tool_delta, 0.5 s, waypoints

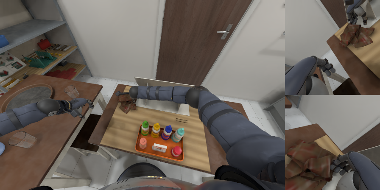R -64 634 486, 0 100 0, -8 0 100, 50, tips 15 14 125, 21 79 125, 4 79 125, -13 80 121, -27 82 109. L -338 553 325, 0 100 0, -30 0 -95, 59, tips 15 -10 125, 24 -84 125, 7 -84 126, -10 -40 66, -22 -39 60. Base. Camera 704, 0 77 64, 100 0 0

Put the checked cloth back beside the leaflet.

R520449434500500500507t500496500i500504500m500503500r500504500l500504500 L500500500500500500501t500500500i500500500m500500500r500500500l500500500 B500500500
